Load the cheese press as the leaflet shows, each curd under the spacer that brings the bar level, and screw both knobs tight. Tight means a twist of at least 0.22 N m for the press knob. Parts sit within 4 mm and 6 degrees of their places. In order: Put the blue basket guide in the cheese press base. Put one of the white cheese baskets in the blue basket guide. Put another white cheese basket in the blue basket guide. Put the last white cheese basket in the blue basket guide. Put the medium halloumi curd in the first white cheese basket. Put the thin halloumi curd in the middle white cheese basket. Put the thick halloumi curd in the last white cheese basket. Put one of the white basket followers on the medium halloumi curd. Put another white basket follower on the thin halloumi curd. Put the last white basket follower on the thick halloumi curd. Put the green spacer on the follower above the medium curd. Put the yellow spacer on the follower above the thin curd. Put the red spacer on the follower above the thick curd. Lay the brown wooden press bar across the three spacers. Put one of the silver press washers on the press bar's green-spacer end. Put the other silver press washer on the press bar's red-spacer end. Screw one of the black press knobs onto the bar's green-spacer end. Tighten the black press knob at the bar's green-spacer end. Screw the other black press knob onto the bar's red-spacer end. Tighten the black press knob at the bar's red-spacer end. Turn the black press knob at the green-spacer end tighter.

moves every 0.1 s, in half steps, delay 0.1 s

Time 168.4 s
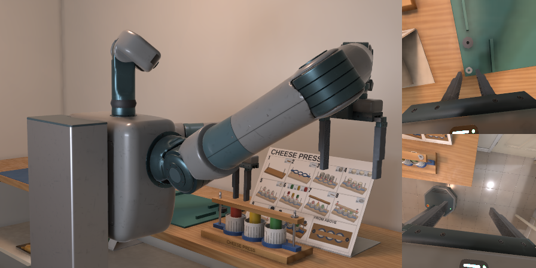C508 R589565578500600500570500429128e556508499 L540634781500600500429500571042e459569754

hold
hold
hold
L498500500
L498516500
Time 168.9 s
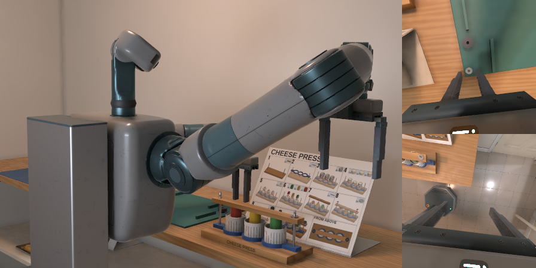C508 R589565578500600500570500429128e556508499 L540635781500600500429500571042e459570754

L498532500
L496542499
L496540499
L496526499
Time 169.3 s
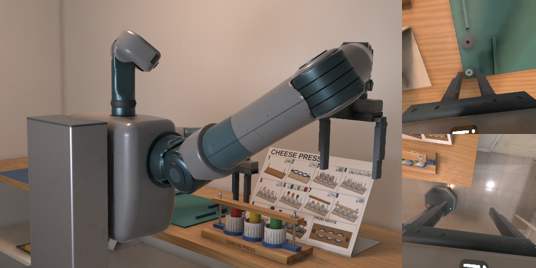C508 R589565578500600500570500429128e556508499 L540640781500600500429500571042e459572753

L498516500500500500470
hold
hold
hold
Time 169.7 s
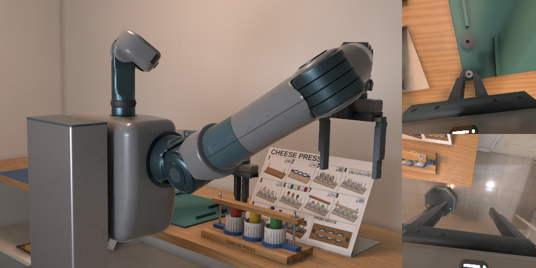C508 R589565578500600500570500429128e556508499 L540643781500600500429500571022e459574753

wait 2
L496490499
L496468499
L493440486
L486416458
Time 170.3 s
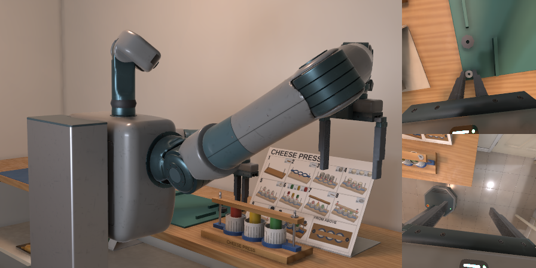C508 R589565578500600500570500429128e556508499 L540641781500600500429500571022e459573753

L476406428
L470404408
L464408395
L463410390
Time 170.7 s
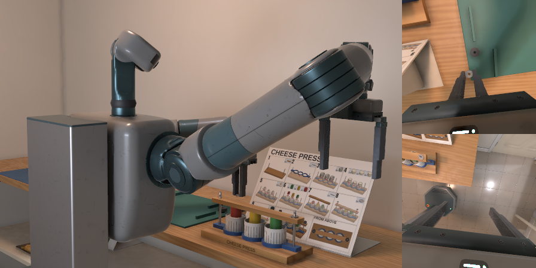C508 R589565578500600500570500429128e556508499 L537626770500600501429499571022e453568756

L463412389
L464412387
L462414386
L462416384
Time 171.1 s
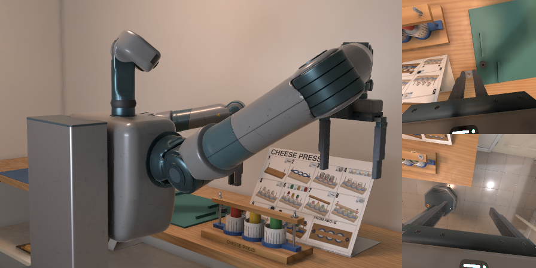C508 R589565578500600500570500429128e556508499 L531612752500600501429500571022e448562759

L463418382
L461422380
L461426378
L460434374
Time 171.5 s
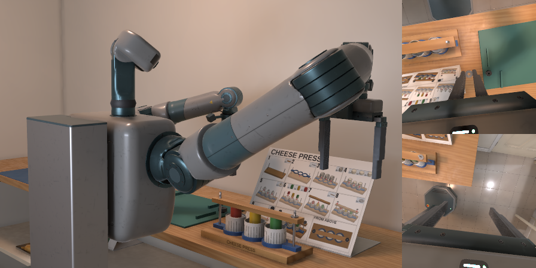C508 R589565578500600500570500429128e556508500 L525599733501600501429500571022e447556759

L460450374
L461474378
L465502399
L477528434
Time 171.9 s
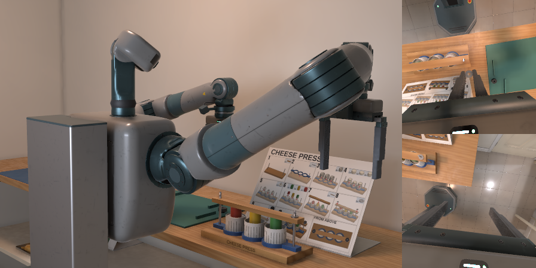C508 R589565578500600500570500429128e556508500 L519592713500600501429500571022e451551757

L486538467
L493530486498500500500
L495516495
L496508497
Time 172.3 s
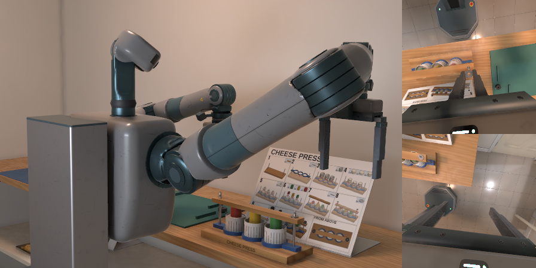C508 R589565578500600500570500429128e556508500 L517597707500600500429500571022e453553757

hold
hold
hold
hold
L496504501
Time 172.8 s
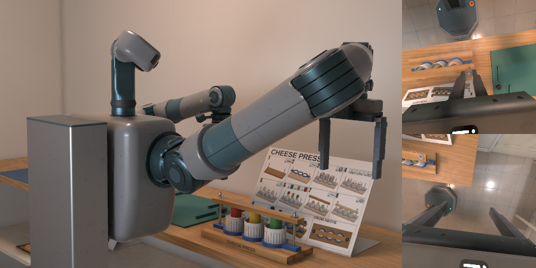C508 R589565578500600500570500429128e556508500 L517598707500600500429500571022e453554757

L496518499
L498536500
L498548500
L498550502
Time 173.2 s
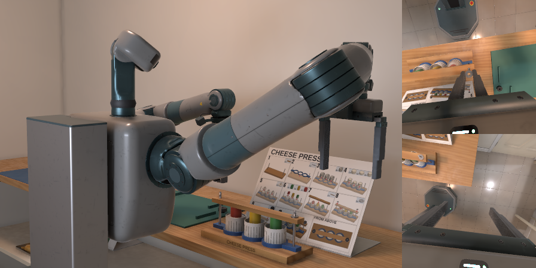C508 R589565578500600500570500429128e556508500 L517601707500600500429500571022e453556757

L498542500
L498530502
L496522499
L496516499
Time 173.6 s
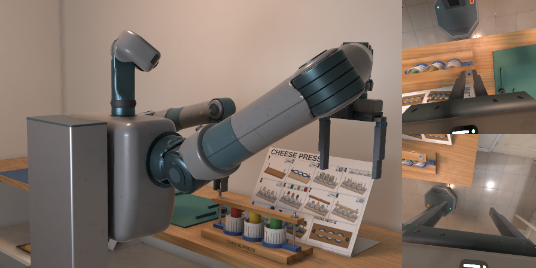C508 R589565578500600500570500429128e556508500 L518608707500600500429500571022e452561757

hold
hold
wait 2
L498502500
L498510500
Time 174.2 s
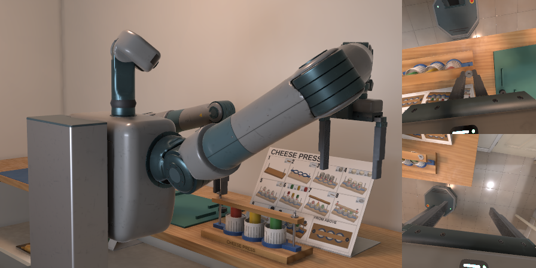C508 R589565578500600500570500429128e556508500 L517610707500600500429500571022e452562757

L498518500
L498522500
L496520501
hold
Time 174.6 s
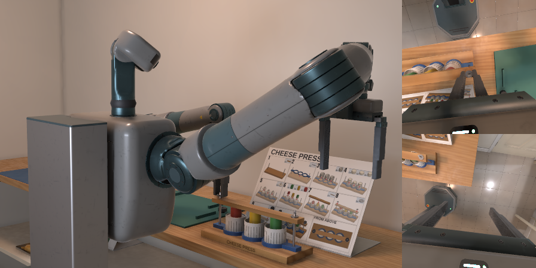C508 R589565578500600500570500429128e556508500 L518612707500600500429500571022e452564757

hold
L498500500
hold
hold
L498500500500500500515
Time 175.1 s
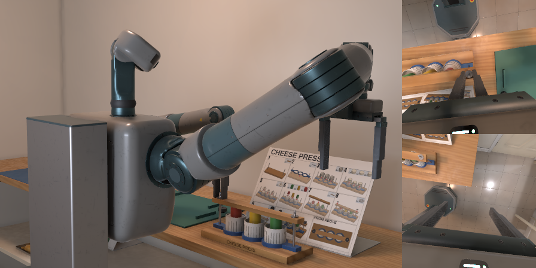C508 R589565578500600500570500429128e556508500 L518614707500600500429500571022e452565757

L496500499500500500512
hold
hold
L497490504
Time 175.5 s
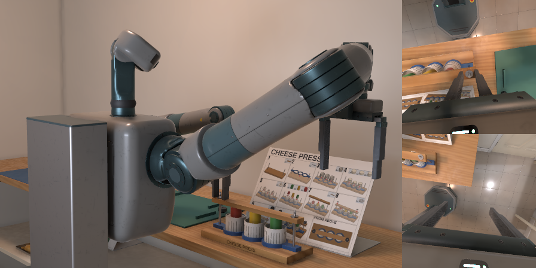C508 R589565578500600500570500429128e556508500 L518614707500600500429500571034e452565757

L498468512500498500500
L499450535500494500507
L502448570500490500500
L504462603500484500505
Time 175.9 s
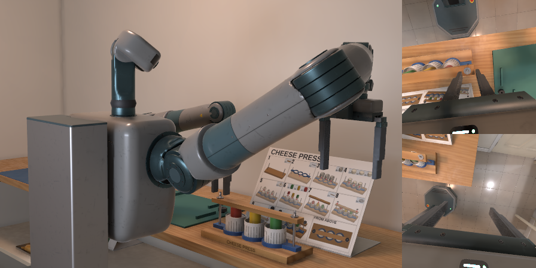C508 R589565578500600500570500429128e556508500 L518609710500600500428500570041e451562758

L505480626500480500500
L504500633500476500506
L506516634500476498500
L504528631502474498500
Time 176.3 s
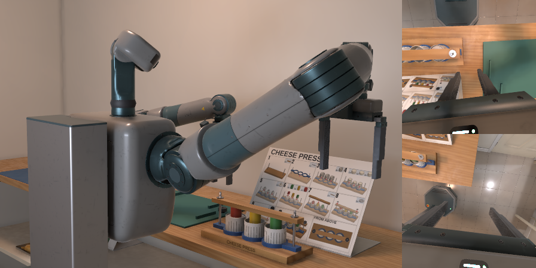C508 R589565578500600500570500429128e556508500 L519606729500600499421500561052e444560760

L504538631502474498500
L505548627502474500500
L504558623502474500500
L504570611502476498500
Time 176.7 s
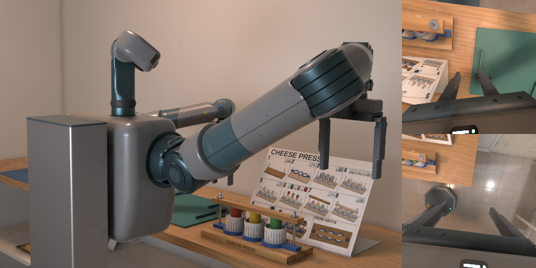C508 R589565578500600500570500429128e556508499 L521612751499600499413500549052e439563761

L502580592502480498500
L501582566502486498500
L500574539502490498500
L500556518
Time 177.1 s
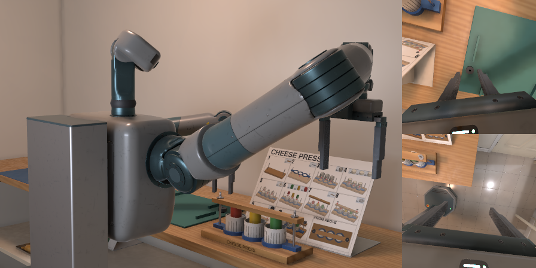C508 R589565578500600500570500429128e556508499 L521625765499600499408500539052e437568761

L499534506
L498518502
L498508500
hold
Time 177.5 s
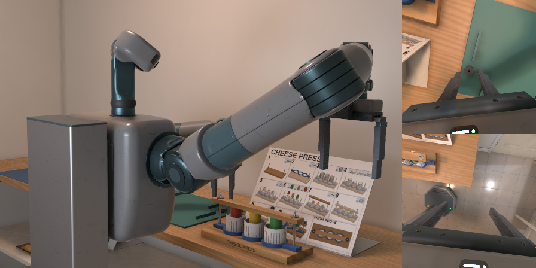C508 R589565578500600500570500429128e556508499 L522631767500600500407500538052e437572761

hold
hold
L498510500
L498532500502498500500
L498548500
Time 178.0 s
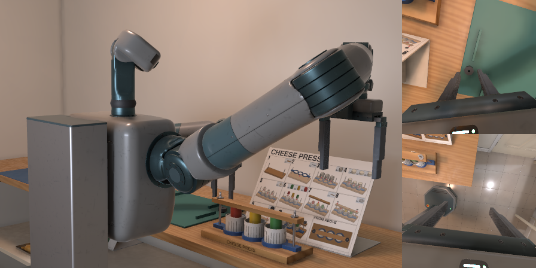C508 R589565578500600500570500429128e556508499 L522632767500600500407500538052e437572761

L498552500
L498544500500500500500
L498528500
L498512500500500500468
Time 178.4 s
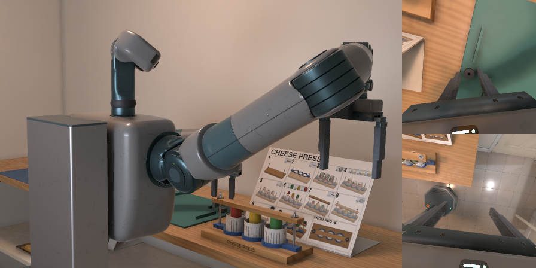C508 R589565578500600500570500429128e556508499 L522640767500600501407499537052e437576761

hold
hold
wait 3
L498488500
L498466500
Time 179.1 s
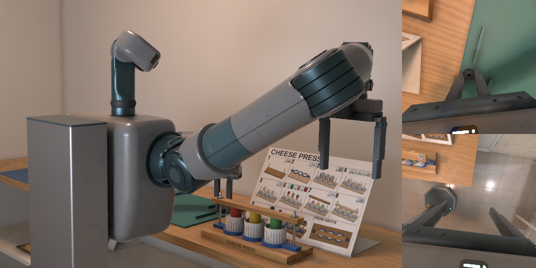C508 R589565578500600500570500429128e556508499 L522641767499600501407499537031e437577760

L502436490500498498500
L510408471500494498500
L521396447500490500500
L530396422500488502500
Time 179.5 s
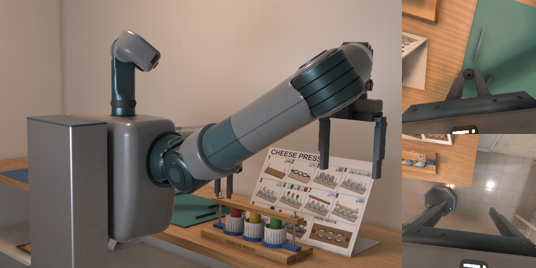C508 R589565578500600500570500429128e556508499 L523633765500600501407500536031e437573761

L538404406500486502500
L544412395500484500500
L545418389498482500500
L548422385498480500500
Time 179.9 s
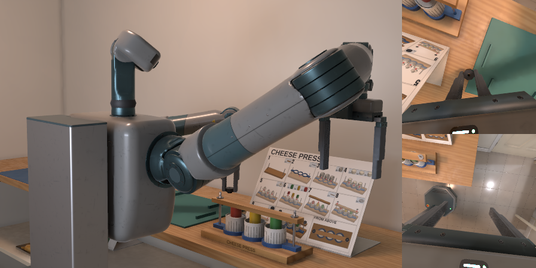C508 R589565578500600500570500429128e556508499 L528618751500600501404499528031e445566759

L548428383498480500500
L549432381500480500500
L549434381500478500500
L549436379500478500500
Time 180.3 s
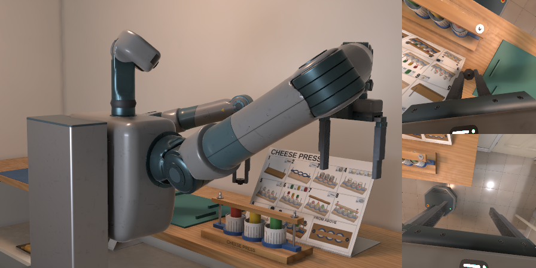C508 R589565578500600500570500429128e556508500 L537606733500600501402500517031e458560755

L549438377498478500500
L552442376498478500500
L552444376498478500500
L552448376500478500500
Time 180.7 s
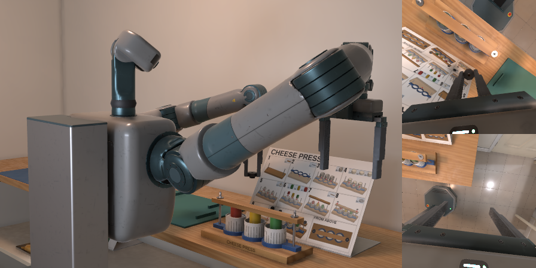C508 R589565578500600500570500429128e556508500 L545596713500600501400500505031e472554747

L552452374500478500500
L553456372500478500500
L553460372500480498500
L553466370500480498500
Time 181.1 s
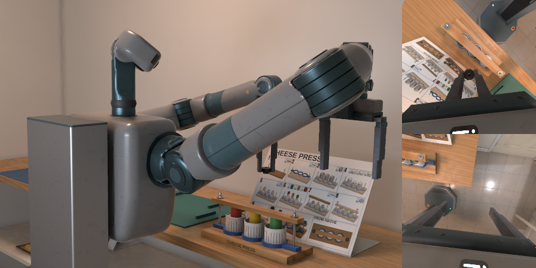C508 R589565578500600500570500429128e556508500 L554588692499600501400499492031e486547734

L553476370498482498500
L553488368498482498500
L552506374498484498500
L545528387500486498500
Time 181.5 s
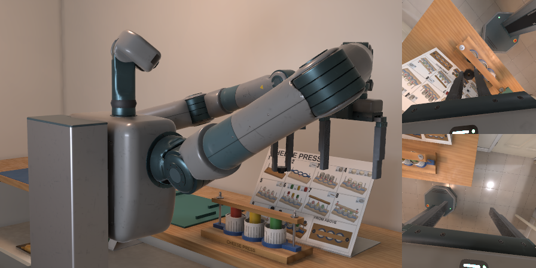C508 R589565578500600500570500429128e556508500 L563584671499600501402499481031e498542719

L534546413500490498500
L519554447
L507548475498496500500
L502532492
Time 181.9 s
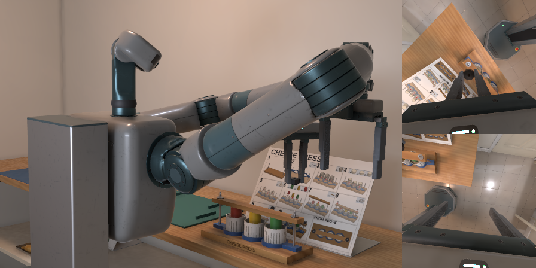C508 R589565577500600500570500429128e556508500 L570590655499600501403500475031e506543707

L496518499
L496506499
hold
hold
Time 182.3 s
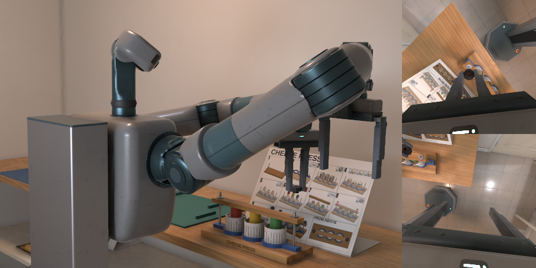C508 R589565578500600500570500429128e556508500 L570594654499600500403499474031e507546707

hold
hold
L498506502
L498522502
L498540502
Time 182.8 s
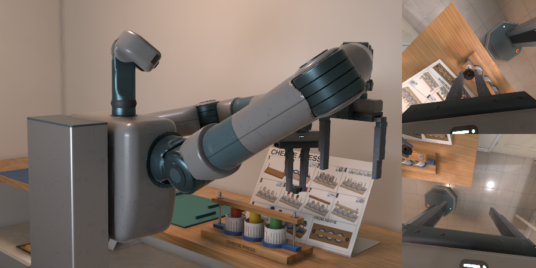C508 R589565578500600500570500429128e556508500 L570595654499600500403499474031e507546707

L498554502
L496558501
L496550501
L496538499
